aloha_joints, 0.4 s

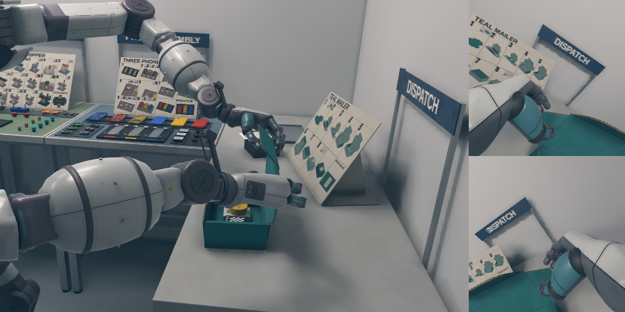R joints 72 51 -65 96 44 -21 99, 852 -149 1037, 29 84 -45, 95 -33 0, 40, tips 22 28 153, 30 88 155, 6 88 154. L joints 116 50 -128 98 149 18 23, 844 167 1035, 32 -83 -45, -93 -36 0, 39, tips 21 -29 153, 30 -87 154, 6 -88 154. Torso joints 515. Base. Camera 761 -1023 1447, -1 93 -36, 100 3 4
[2.028, 0.873, -2.235, 1.702, 2.598, 0.319, 0.403, 0.32, 0.021, -0.029, 0.153, 0.030, -0.087, 0.154, 0.006, -0.088, 0.154, 1.259, 0.896, -1.136, 1.672, 0.763, -0.368, 1.736, 0.34, 0.022, 0.028, 0.153, 0.030, 0.088, 0.155, 0.006, 0.088, 0.154, 0.515, 0.000, 0.000, 0.000]

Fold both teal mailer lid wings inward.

[2.028, 0.873, -2.234, 1.702, 2.597, 0.318, 0.403, 0.20, 0.021, -0.037, 0.153, 0.030, -0.080, 0.154, 0.006, -0.079, 0.154, 1.259, 0.896, -1.137, 1.671, 0.763, -0.368, 1.736, 0.22, 0.022, 0.033, 0.153, 0.030, 0.079, 0.155, 0.006, 0.079, 0.154, 0.515, 0.000, 0.000, 0.000]
